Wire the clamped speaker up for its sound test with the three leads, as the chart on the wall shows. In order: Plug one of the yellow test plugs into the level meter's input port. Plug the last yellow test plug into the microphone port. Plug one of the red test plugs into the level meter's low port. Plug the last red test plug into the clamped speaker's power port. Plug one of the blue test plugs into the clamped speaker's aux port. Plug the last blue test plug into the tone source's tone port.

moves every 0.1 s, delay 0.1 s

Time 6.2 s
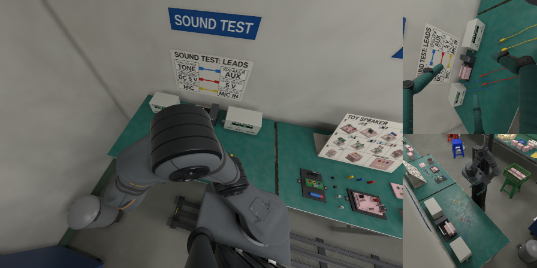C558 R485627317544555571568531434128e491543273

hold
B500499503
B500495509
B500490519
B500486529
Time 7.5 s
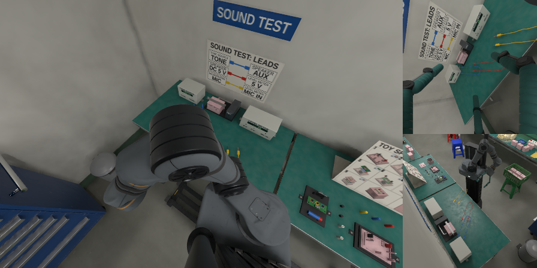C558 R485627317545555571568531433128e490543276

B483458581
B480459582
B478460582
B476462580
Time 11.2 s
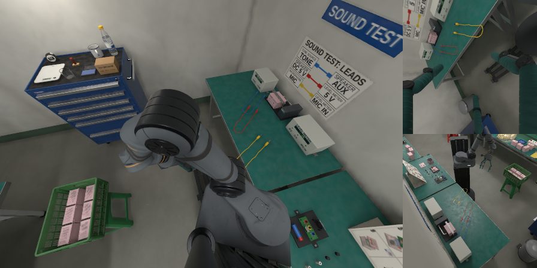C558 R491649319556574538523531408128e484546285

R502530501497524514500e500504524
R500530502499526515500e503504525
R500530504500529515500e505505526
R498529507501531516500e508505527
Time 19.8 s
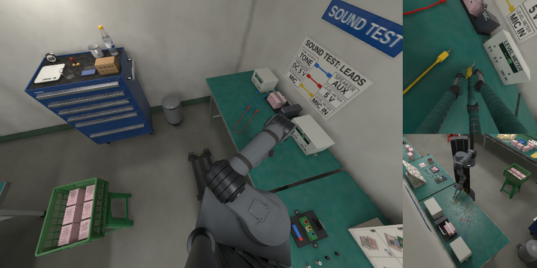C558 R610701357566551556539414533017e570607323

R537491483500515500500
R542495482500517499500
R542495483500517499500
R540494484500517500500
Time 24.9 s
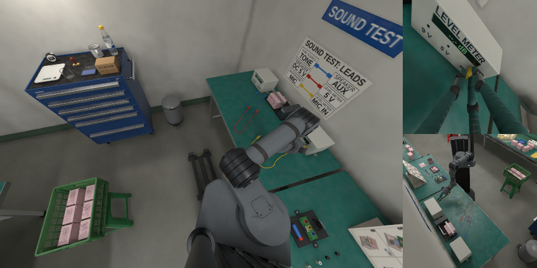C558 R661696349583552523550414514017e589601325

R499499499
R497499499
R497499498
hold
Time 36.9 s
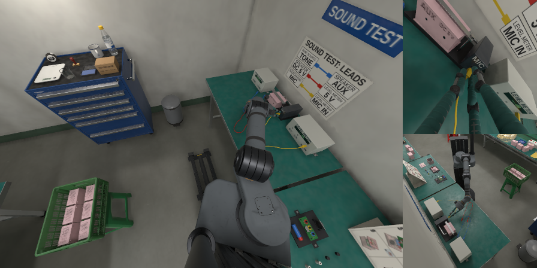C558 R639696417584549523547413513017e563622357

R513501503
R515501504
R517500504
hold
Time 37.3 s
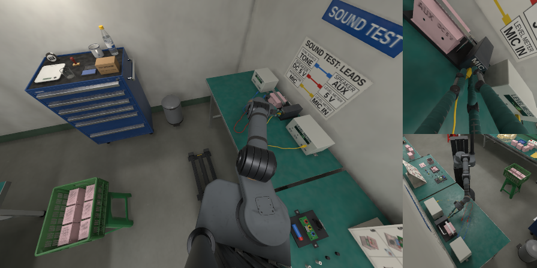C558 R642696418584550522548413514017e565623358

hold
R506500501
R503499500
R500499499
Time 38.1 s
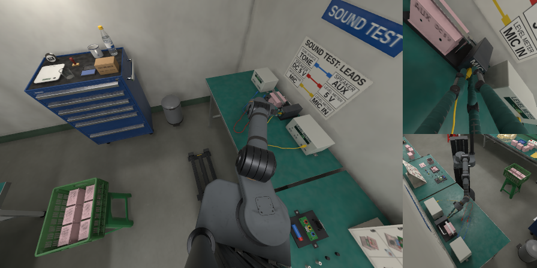C558 R642696417584549523547413513017e564623357

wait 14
R497499499500500500515
R497499499500500500510
hold
hold
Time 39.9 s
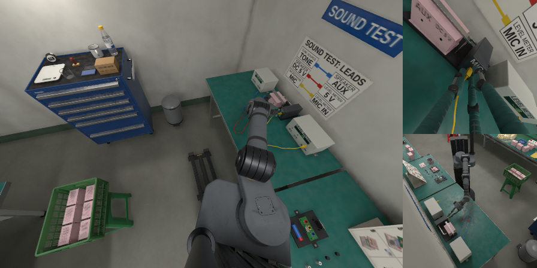C558 R641695417584549523547413513025e564622357

R501500501500501500503
R498496500
R494491498500500500500
R486483497500498500500
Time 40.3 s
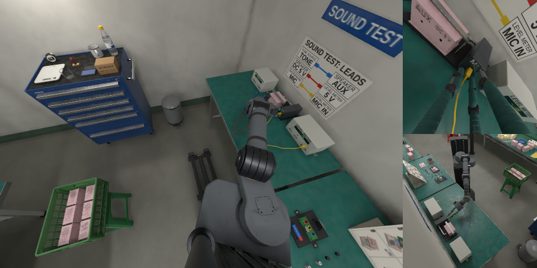C558 R641694417584549523547413513030e564622357

R476476497500495500500
R469478500500491500500
R467489504500486500500
R467499506499483500500
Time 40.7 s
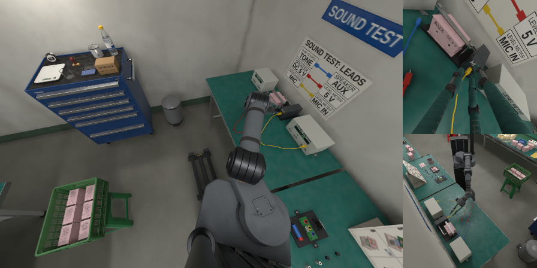C558 R630686417581549532545413517030e557608356

R467503507499482500500
R466503507499482501500
R465503506499482501500
R465503506500482500500
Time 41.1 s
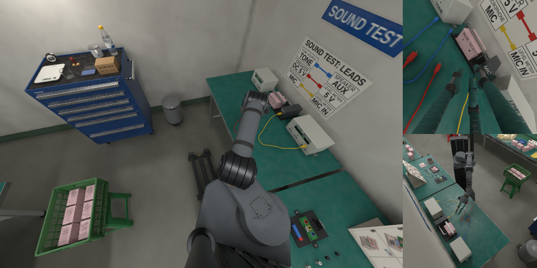C558 R616687420569550552540413530030e552602351

R465504506500481500500
R472513507500484501500
R483528509500489501500
R494533509500494500500
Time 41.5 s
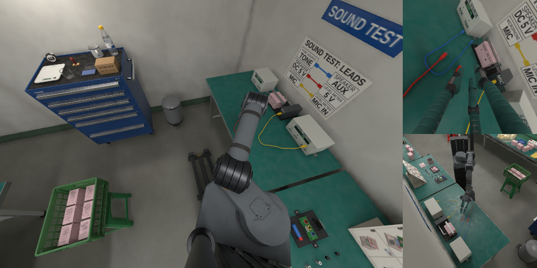C558 R602691423555550567532413539030e550601348

R500525507
R501513504500499500500
R501505501
R501502500
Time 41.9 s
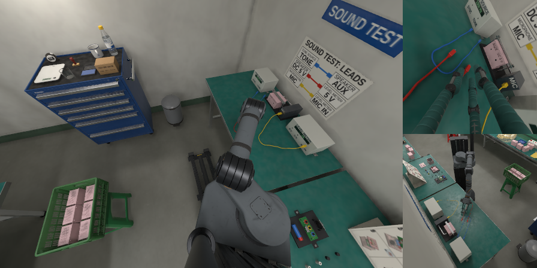C558 R602700425552550569530413540030e552611349

hold
hold
hold
R504502504
R508506508500500500494
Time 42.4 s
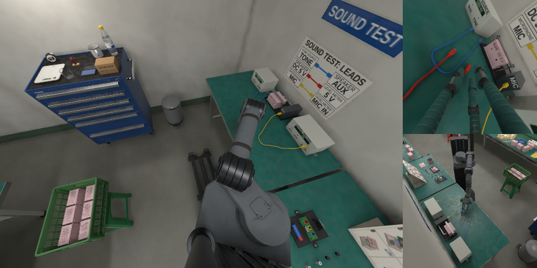C558 R602700425552550569530413540030e552611349

R512510512
R512512514
R510511511
R505510506500499501500
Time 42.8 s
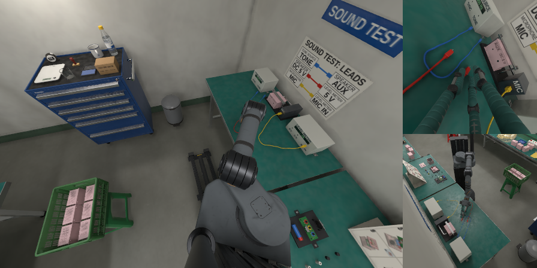C558 R606704430552550569530413540024e555617351

R502506503
R500503502500499500476
hold
R499504502
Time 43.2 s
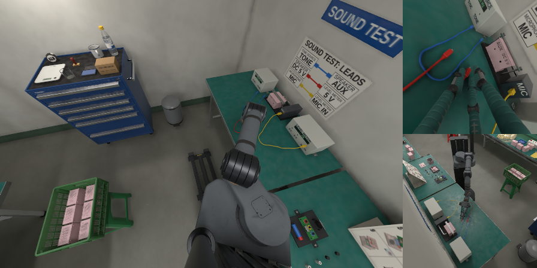C558 R608706432552550569530414540023e557619352

hold
hold
hold
hold
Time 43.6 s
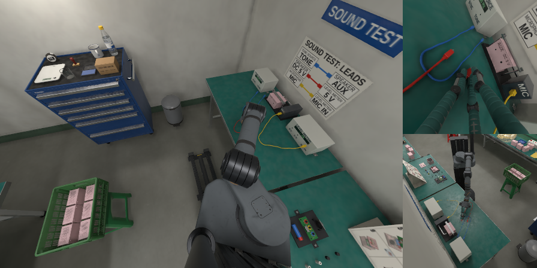C558 R607707432551550570530413540015e557620352

hold
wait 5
R501495500
R501486500
R501470500500501500500
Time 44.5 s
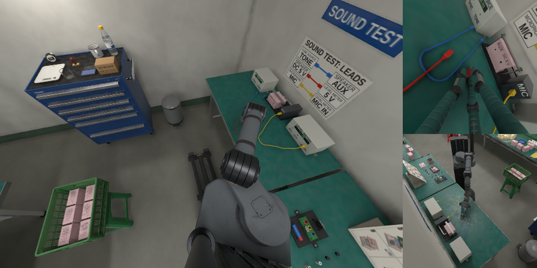C558 R608705432551550570530414540014e557619351

R502460497500502500500
R509461484499505500500
R517470469499509500500
R525483459500513500500
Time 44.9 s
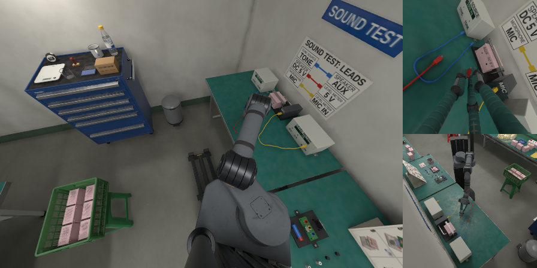C558 R610690427554551567532414539014e556605350

R529494454500515500500
R531499451500515499500
R530500450500516499500
R529500450500516500500
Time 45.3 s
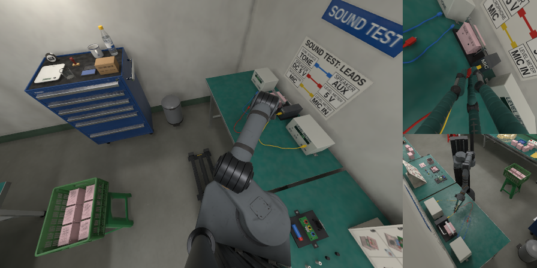C558 R622687408567551555539414532014e558598344

R528501450500516500500
R529503449499516499500
R529503449499515499500
R529502449500515500500
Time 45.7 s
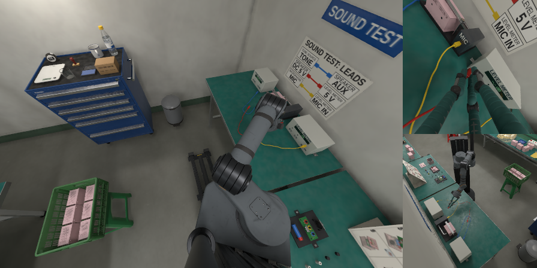C558 R634688386577550539545414523014e562596339

R530503452500515500500
R528513465499511500500
R525522480499507500500
R518519493
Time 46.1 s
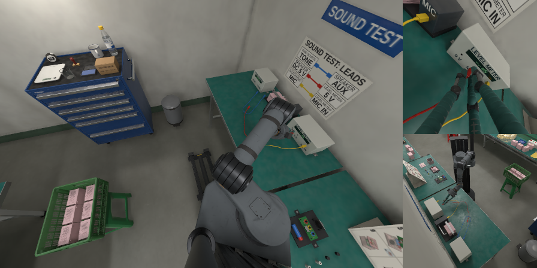C558 R646691369583551524549414514014e569598336

R511511499500501500500
R505504501
R503501500
hold
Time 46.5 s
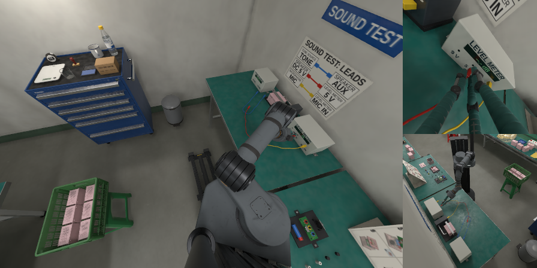C558 R650696368583551523549414514014e573604336

hold
hold
hold
hold
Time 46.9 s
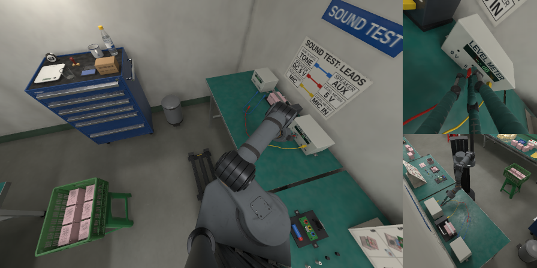C558 R651696368583551523549414514014e574604336

hold
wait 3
R502499500
R504499500
R504499500
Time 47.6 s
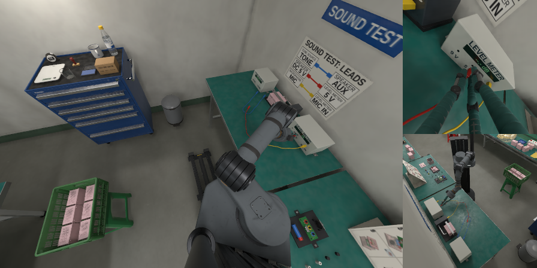C558 R651695368583551523549414514014e574603336

R503499500
R503499501
R504500501
R504501501
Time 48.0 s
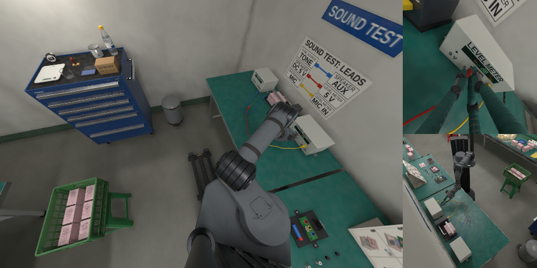C558 R652695369583551523549414514014e575603335

R503501501
R503501501
R504501501
R506501501
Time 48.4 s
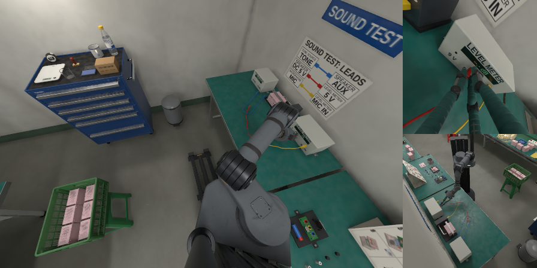C558 R654695369583551523549414514014e576604336

R507501501
R506501501
hold
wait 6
R508501502
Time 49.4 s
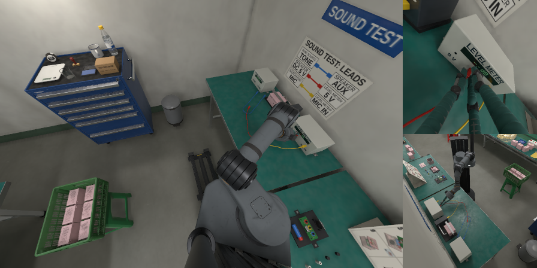C558 R655695369583551523549414514014e577604336

R510501503
R512501504
R511500503
R510500503
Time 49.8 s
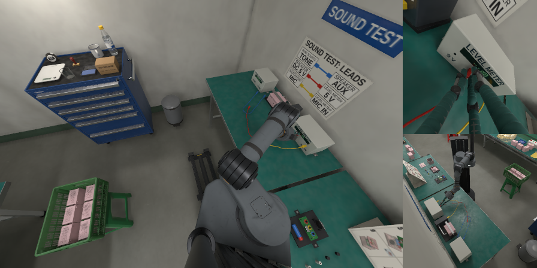C558 R656696370583552522550414514014e578604336

hold
R507500502501500498500
R503499501
R500498500
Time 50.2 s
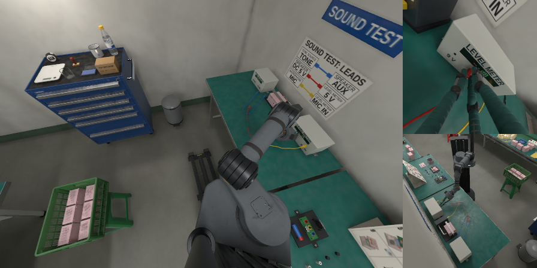C558 R656696370583551522550414514014e577604336

R498498499
hold
hold
R498498499
hold
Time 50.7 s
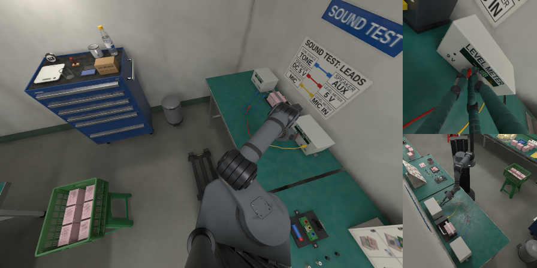C558 R655696369583551523549414513014e576604335

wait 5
R499499499
hold
R497499499
R495499499
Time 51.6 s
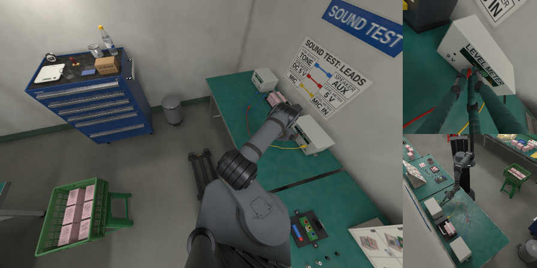C558 R655696369583550523549414513014e576604335

hold
hold
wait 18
R495499498500500500514
R495499498500500500512
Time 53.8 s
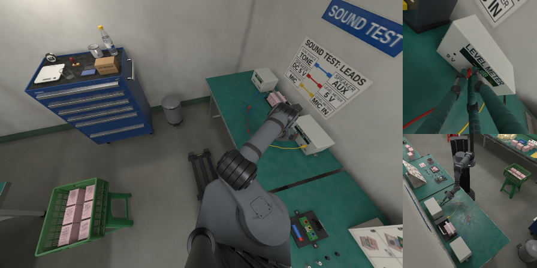C558 R655696369583550523548413513014e576605335

hold
hold
hold
hold
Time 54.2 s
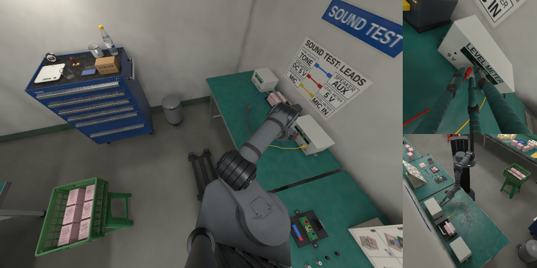C558 R654695369583550523548413513027e576604335

R498497500500500500503
R496494500
R491487498
R485479495
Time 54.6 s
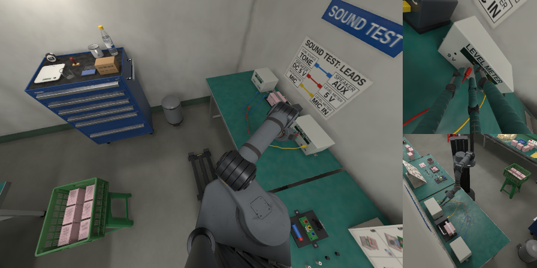C558 R653694369583550523548413513030e575603335

R478476493
R473480491
R475487492
R482492494
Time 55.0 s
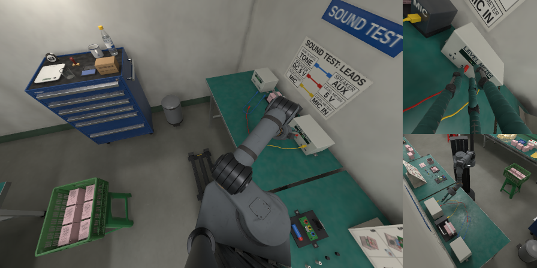C558 R644685366583550523548414513030e568593333

R491496497
R497498499
hold
hold
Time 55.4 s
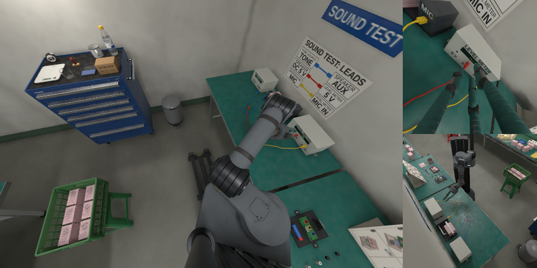C558 R639683364583550523548413513030e564590332

B501501500
B505503500
B513507500
B522513500
B531519501
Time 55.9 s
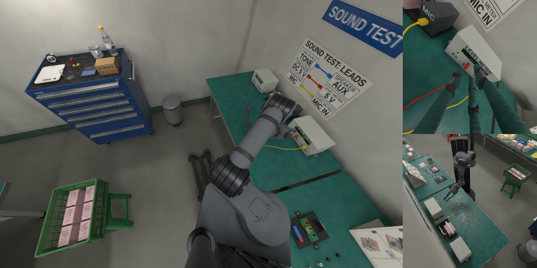C558 R639683365583550523548413513030e564591333

B539523501
B546527501
B552530501
B556532501
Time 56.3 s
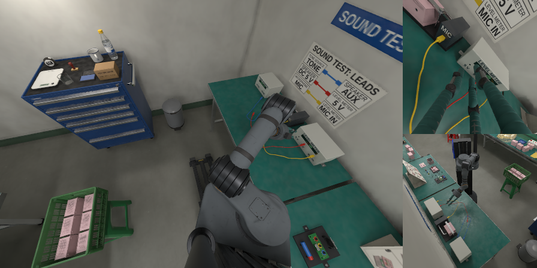C558 R639683365583550523548413513030e564590333

B557534501
B558535501
B558534502
B556532502
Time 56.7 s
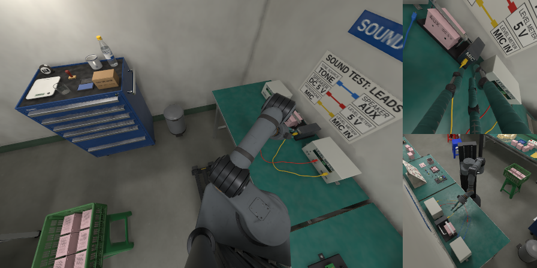C558 R639683364583550523548413513030e564590332

B552530501
B547527501
B540523501
B533519501
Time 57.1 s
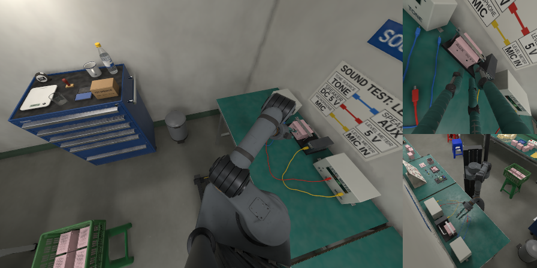C558 R639683364584550523548413513030e564590332

B525514500
B515509500
B506504500
R500499498
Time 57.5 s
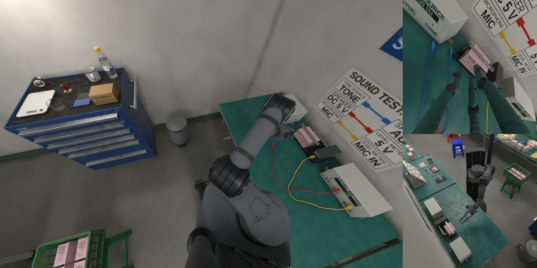C558 R639683364584550523548414513030e564590331

hold
hold
hold
hold
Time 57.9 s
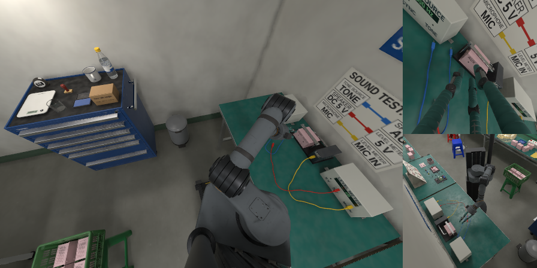C558 R639683365583550523548413513030e564591332

hold
hold
R497501498500498500500
R494503496500495500500
